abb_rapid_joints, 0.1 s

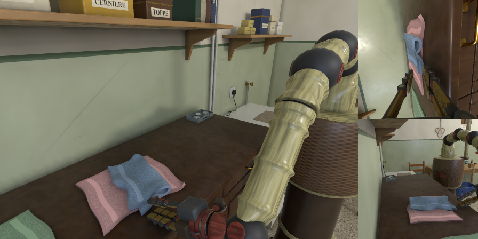R joints -43 76 13 48 104 -75 -134, 765 336 42, 65 -68 -34, -23 26 -94, 28. Torso joints 468. Camera 736 820 493, -7 -93 -36, -100 8 -1
MoveAbsJ [-43.3,76.2,12.7,47.7,103.8,-75.3,-134.0], vmax, fine, tool0;
g_MoveTo 28.3;
Set_torso [467.9];

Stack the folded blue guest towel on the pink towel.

MoveAbsJ [-43.2,75.5,12.9,47.8,104.8,-74.9,-131.3], vmax, fine, tool0;
